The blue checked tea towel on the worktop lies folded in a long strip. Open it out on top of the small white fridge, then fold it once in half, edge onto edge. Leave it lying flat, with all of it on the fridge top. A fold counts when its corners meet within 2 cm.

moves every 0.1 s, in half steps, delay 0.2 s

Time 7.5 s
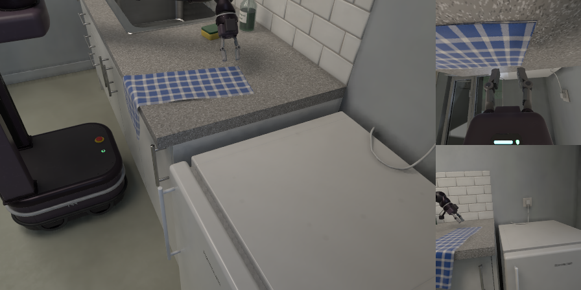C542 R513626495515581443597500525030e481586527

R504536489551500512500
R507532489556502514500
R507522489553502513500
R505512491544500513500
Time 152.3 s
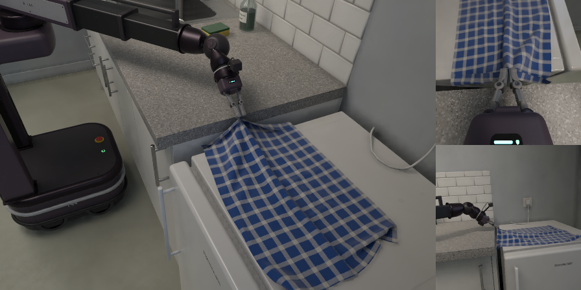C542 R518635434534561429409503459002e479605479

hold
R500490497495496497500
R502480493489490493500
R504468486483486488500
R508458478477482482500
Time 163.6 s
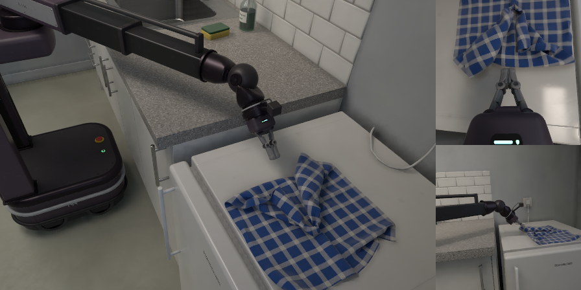C542 R537640396541571442414508450000e497605437

R508536478534494522500
R507532486533496524500
R505526491532498523500
R503518495525500521500
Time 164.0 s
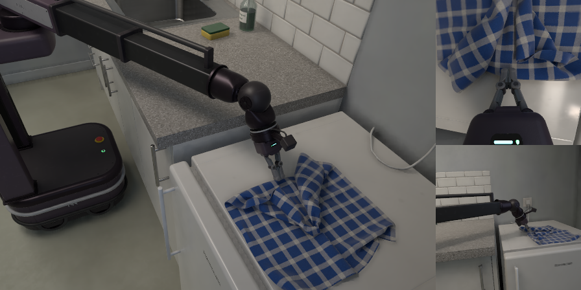C542 R540648388533587464415511448000e503605420

R502512496517500517500
R502506499510500509500
hold
hold
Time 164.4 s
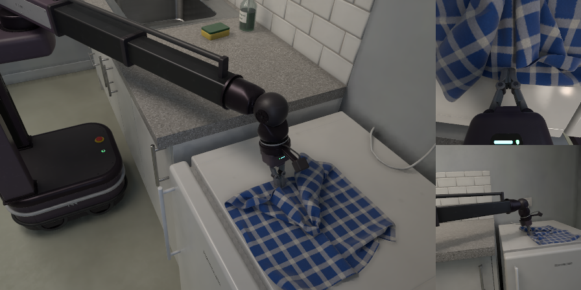C542 R541652387520596482415508449000e511605410

hold
hold
R495500512
R489500525
R483500542
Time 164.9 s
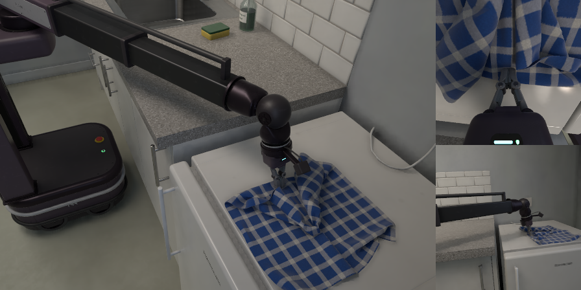C542 R541652387518597484414508449000e511605409

R478500552
R475500557
R473500559
R476500559498500501500
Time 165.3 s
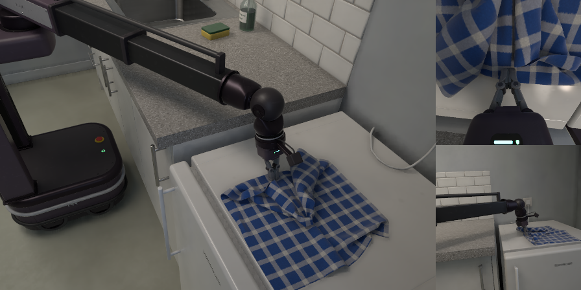C542 R537652395518597484414508449000e508605417

R476500559
R476500559
R475498557
R475500557
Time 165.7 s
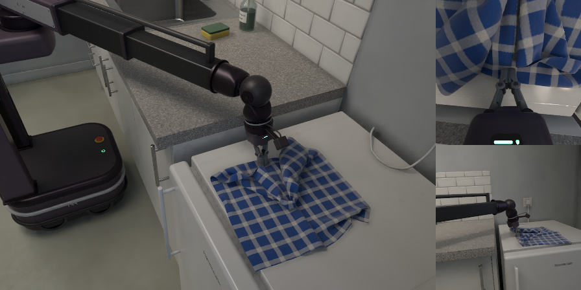C542 R532652407518597483414507449000e502605429

R476500556
R480500545
R486500533500500500500
R493500516
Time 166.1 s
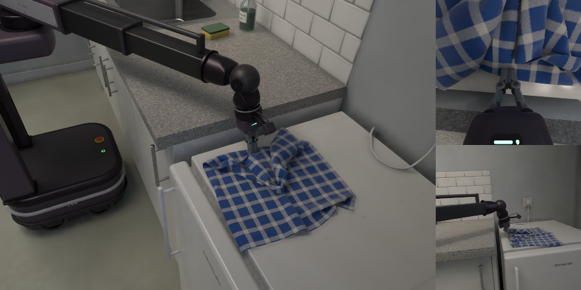C542 R526652419518597483414507449000e496605441

hold
hold
hold
hold
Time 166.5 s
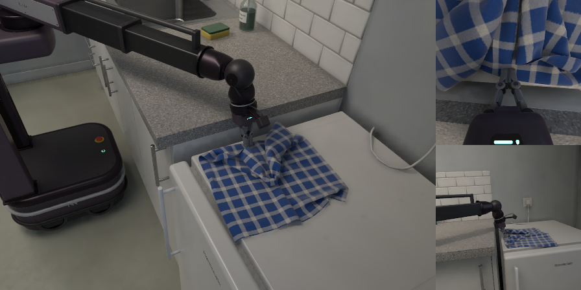C542 R524652424518597483414507449000e494605445

R502494499498500488500
R503488497494502477500
R503478497483502467500
R508468494472504463500
R510460487462506469500
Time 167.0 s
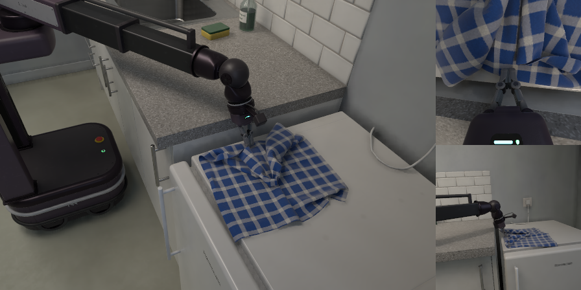C542 R525651423529594479415515449000e491605446

R511458475456510479530
R517466455460512492500
R523476431467514504500
R529488413479516512500
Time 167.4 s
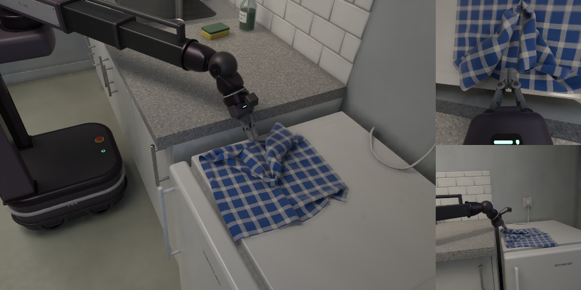C542 R527643419543577454416517449002e484605454

R531496412489516515500
R525500427493514511500
R516500448495510507500
R507500474
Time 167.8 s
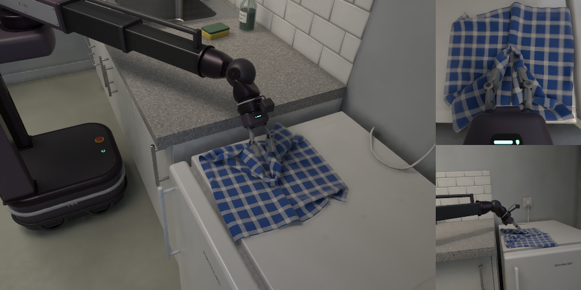C542 R533641401531573439410503457030e495605446

hold
hold
hold
R512500498502494496470
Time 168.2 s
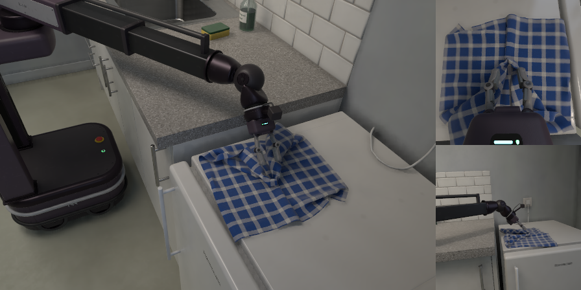C542 R534641396528573437408500460030e500605440

R523498496505488491500
R539498494507480484500
R553496495509476482500
R567500496508478491500
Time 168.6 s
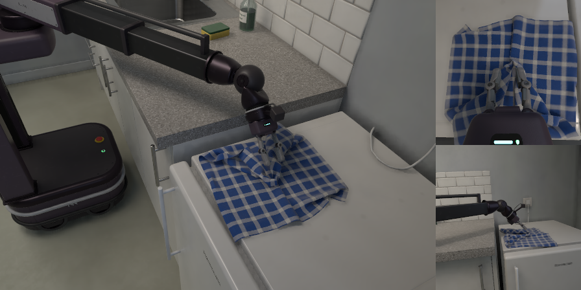C542 R538641396535573441411506455021e500605439

R574506498509480498500
R570522499518484509500
R561532499527486517500
R547530500526490515500
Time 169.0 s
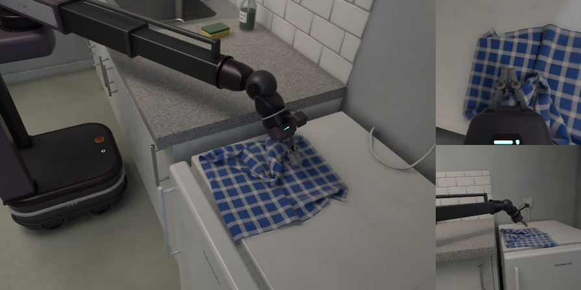C542 R552641395547574453420514442000e506605433

R531522500520494512500
R514510501
R504504502504500502500
R498500501
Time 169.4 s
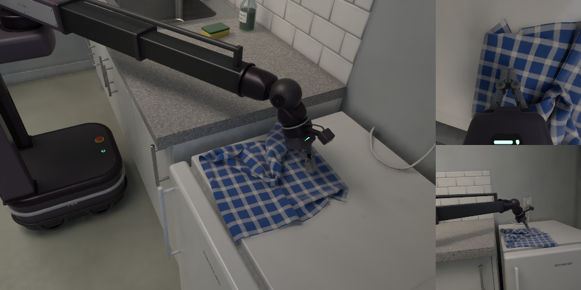C542 R561647395541586469422515440000e519605424

hold
R500500500
R500508500e500508500
R500522500e500522500
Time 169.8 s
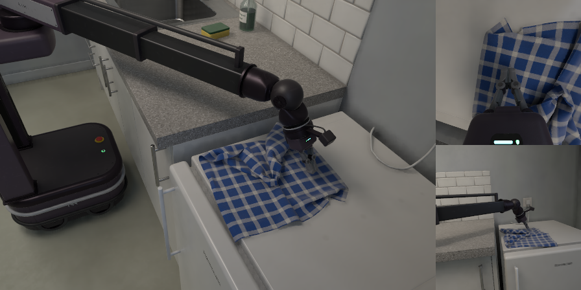C542 R561647395541586469422516440000e520605424

R500532500e499532498
R500528500e500528500
hold
hold
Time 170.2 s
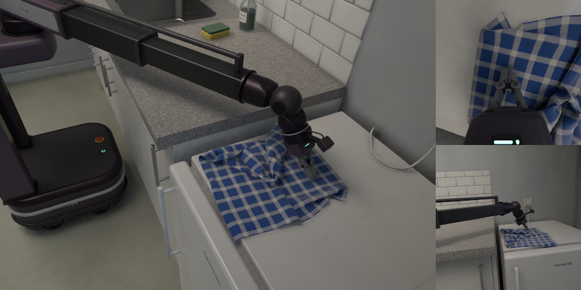C542 R561652395541586469422516440000e520609424

hold
hold
R510502502
R517502504
R525502508500498500500
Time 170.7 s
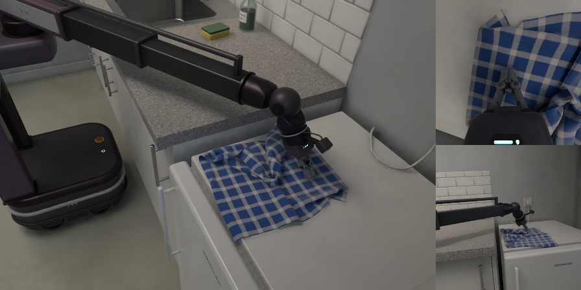C542 R561652396541586469422516440000e520611424

R530502511
R534502513
R534502516
R529502513
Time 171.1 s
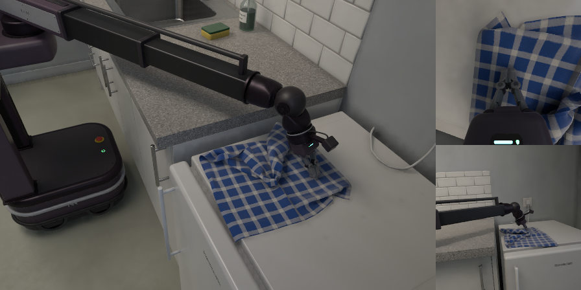C542 R565652397541586469422516439000e523611425

R522502511
hold
R507502502
hold
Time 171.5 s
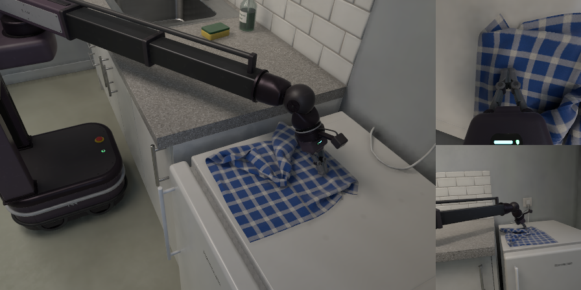C542 R570652400541586469422516439000e528611427

hold
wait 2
R500490500491502492500
R495478504480506483500
R484462508472518476500
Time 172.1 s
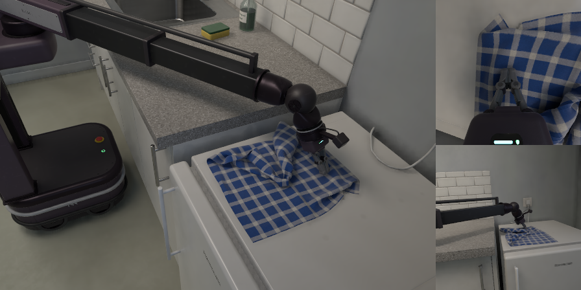C542 R571652400541586469422516439000e529611427

R474454509468530474500
R468466508474540488500
R462482508483550501518
R463488505485554507500
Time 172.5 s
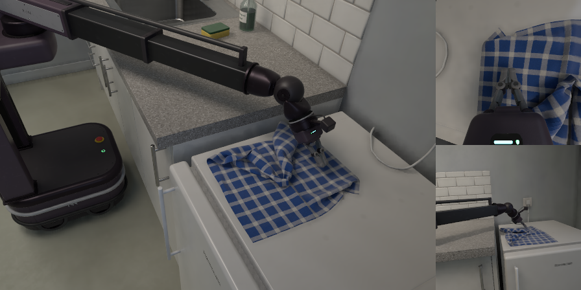C542 R567646401548572449417517446000e522611438

R463486505484554508500
R458480506484556506500
R454476507482556500500
R450478508485558494500
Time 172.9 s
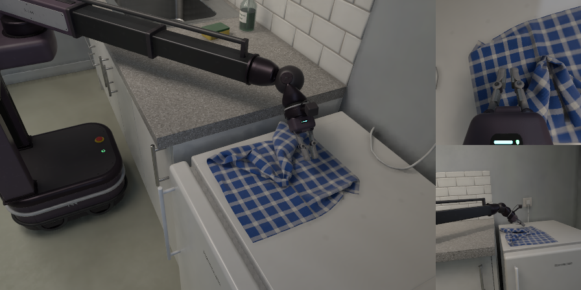C542 R559643402523565428403510478013e526611449

R442484509490560488500
R441498507497558487500
R441508507505558491500
R447516508511558494500
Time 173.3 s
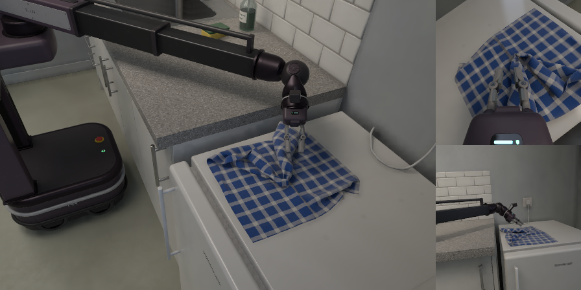C542 R548639404493557418403514518018e529611454

R450520508515556496500
R451518507516556500500
R454516507517554502500
R464512507514544501500
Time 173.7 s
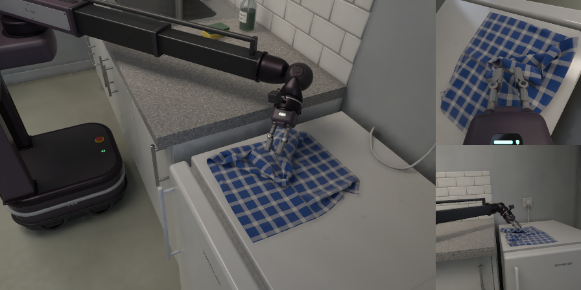C542 R537642406465563431419517556018e531611450

R473506505510532502500
R484502503507518502500
hold
hold
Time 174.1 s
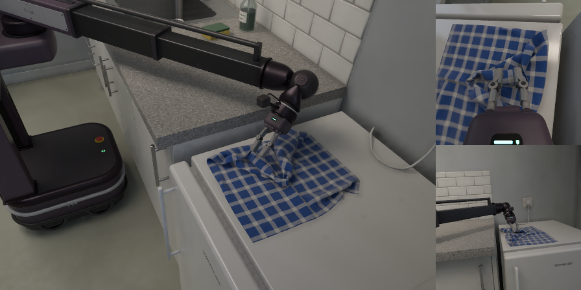C542 R529644407445568451441510580018e533611442

R502500499500502500500
hold
R500500500
hold
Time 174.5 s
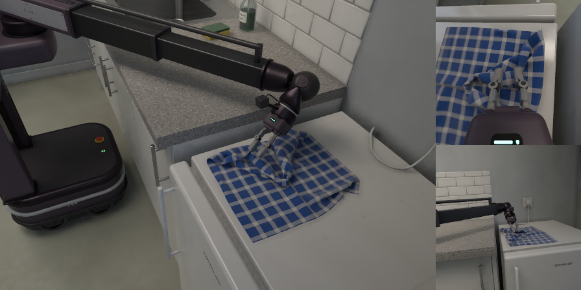C542 R528644407444568454443509582018e533611441

hold
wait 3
R500496500
R500482500e498482501
R498464501e498466501
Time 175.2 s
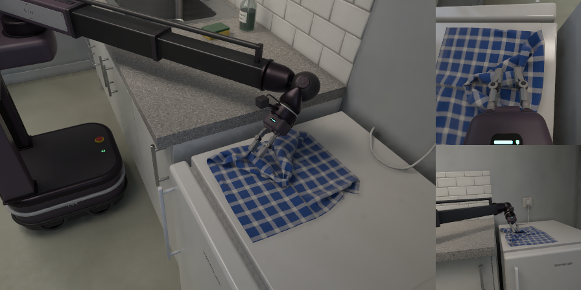C542 R528644407443568454443509582018e533611441

R498450501e501456502
R500446500e501454502
R502448499e503454500
R500458500e499456498
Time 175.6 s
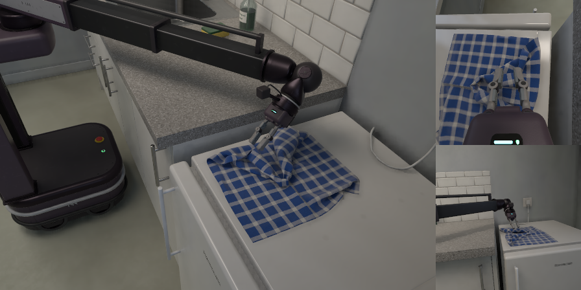C542 R528636407443568453443509582018e533605441

R500474500e497470500
R500490500
hold
hold
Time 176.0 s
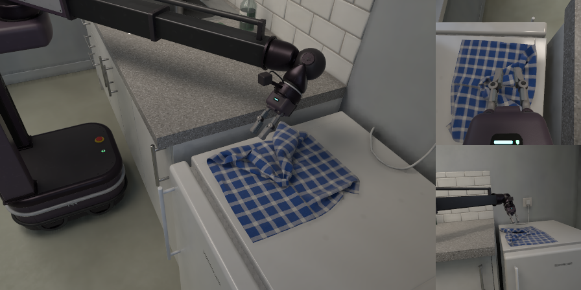C542 R528629407443568454443509582018e533596441

hold
R498510501498510486500
R500524503497522471500
R498534501494536455500
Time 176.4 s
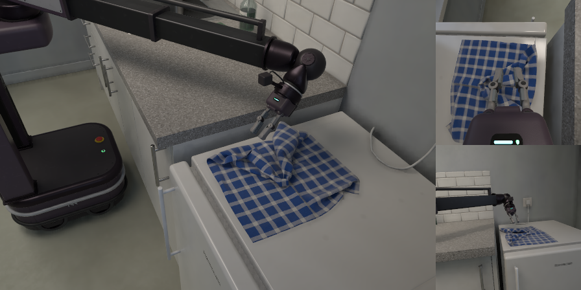C542 R528629407444569454444509582018e533596441

R500542503494550445500
R498542504498558442500
R498536504502560443500
R498532504505564446500
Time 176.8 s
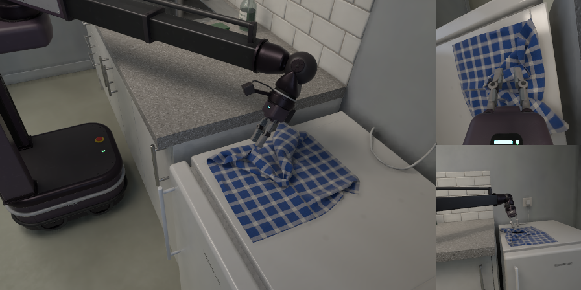C542 R528637408458584466478527594018e528596437

R498526504509566451500
R497520503514568454500
R500512503517566458500
R498506501517556467500
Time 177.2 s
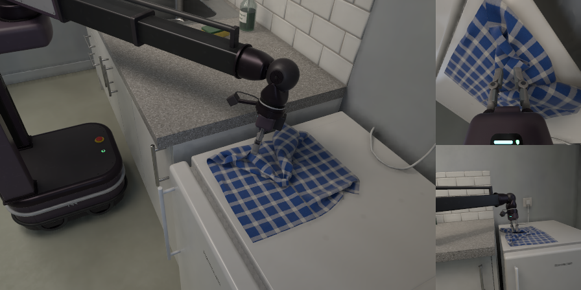C542 R527643408481597485533520592018e517596430

R498504501513540479500
R498502501508522488500
R500500500
hold
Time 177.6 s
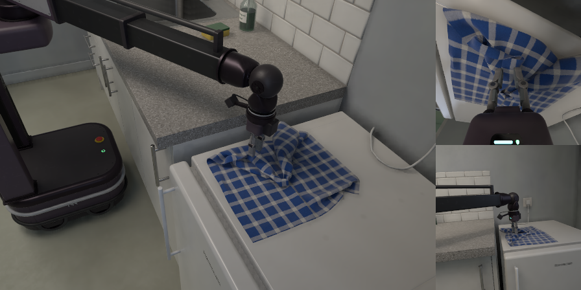C542 R527645409500600500566501575018e507596423

hold
hold
R500510500e501510502
R500524500e501524502
R500536500e500536500
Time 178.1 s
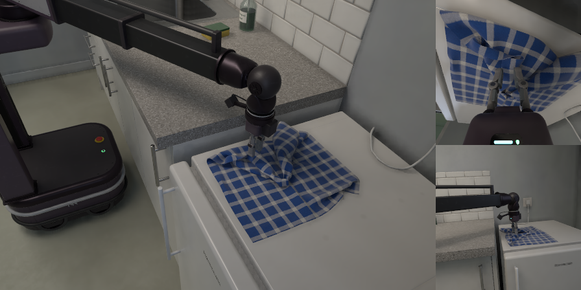C542 R527645409501600500567499574018e506596423

R500536500e500536500
R500522500e500522500
hold
hold
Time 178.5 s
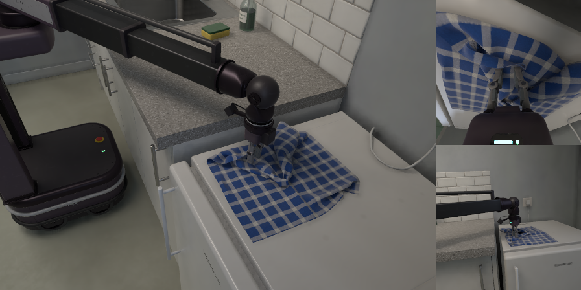C542 R527652409500600500567499574018e506602423

hold
hold
hold
R500502500
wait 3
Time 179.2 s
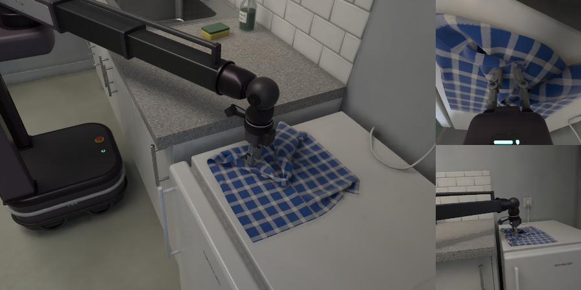C542 R527652409500600500567499574018e506603422

R500502500
R500504500
hold
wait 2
R500502500501500502491
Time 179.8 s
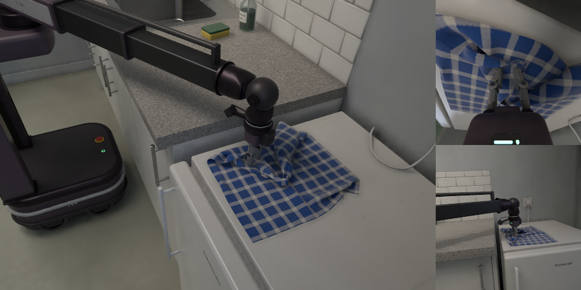C542 R527652409501600500567499574018e506604422

R500502500501500502491
R500502500498500501491
R502502499498500501493
R502502499500500500495
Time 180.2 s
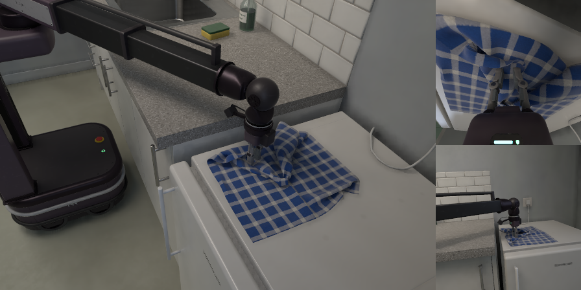C542 R527652409500600501567499574013e506604422

hold
hold
hold
hold
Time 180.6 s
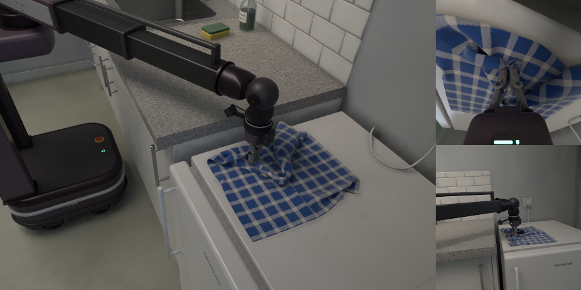C542 R527652409500600501567499574004e506604422

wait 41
R502502499497500503500
R503502500494500508500
R503502500486502514500
R506498501480502519500
R506494501475500523500
R504488502474500525495
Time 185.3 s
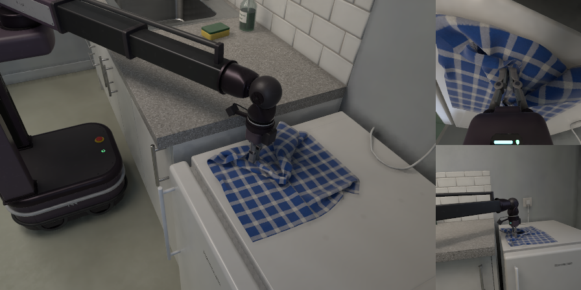C542 R527652409495600496567506574003e509604425

R501482502472500526500
R501478502472500526500
R503476500472498523500
R499472498472496523500
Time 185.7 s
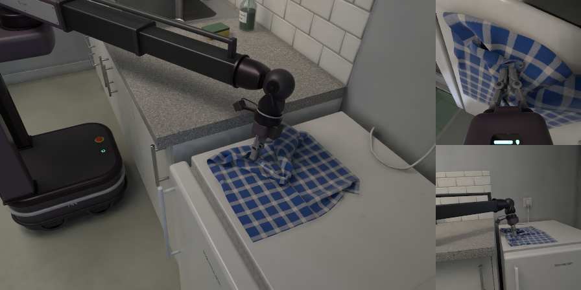C542 R528650410478595477564531570002e517604433

R497472497477496522500
R499476498481496518500
R499484498489496512500
R499492498494498505500
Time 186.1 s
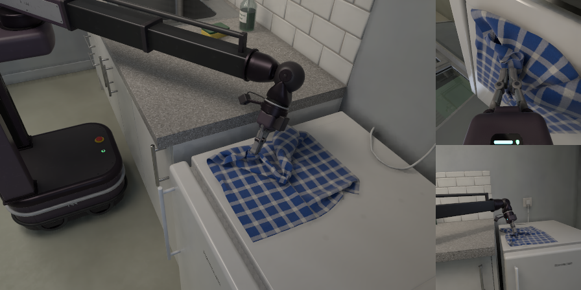C542 R528645409464584460556554563002e523604441

hold
hold
hold
hold
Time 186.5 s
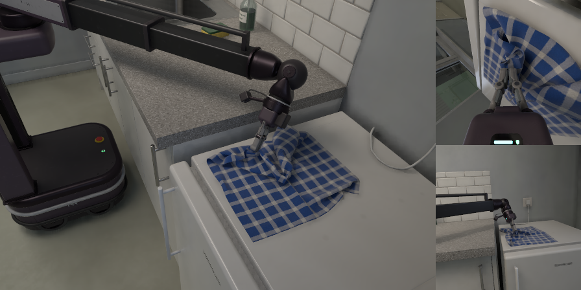C542 R528643409460580454552560561002e525604443

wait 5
R499494496495494504500
R497486487488486507500
R495478475482476510500
R493472464479470512500
R489472455482466513500
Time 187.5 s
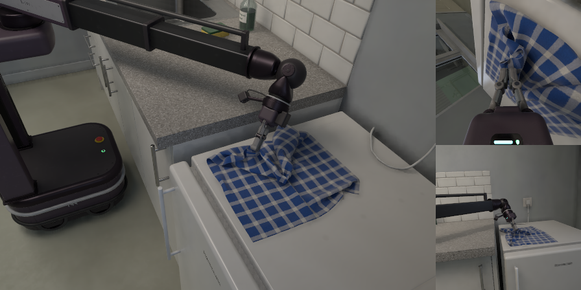C542 R527641407461576448546565561002e524604444

R488476451483462511500
R485482447488460507500
R483488449491462502500
R483496449496462498500
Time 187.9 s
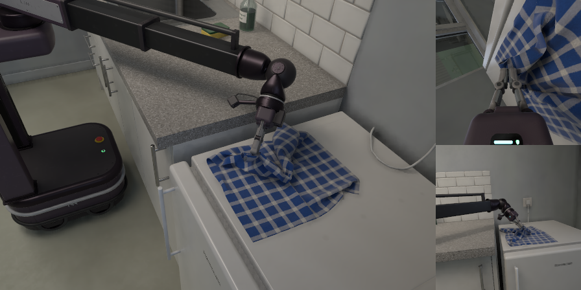C542 R525636397472565430524576561001e518604444

R485500447499462498500
R485508445506462501500
R488514442511460504500
R493518441512460505500
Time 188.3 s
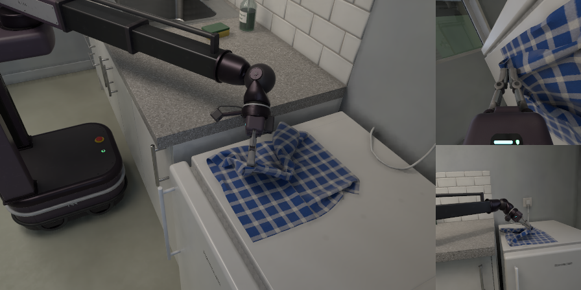C542 R522635386493564423506577563002e506604437

R495518444514460504500
R496520446518460503500
R497518450518462503500
R501516463514470501500
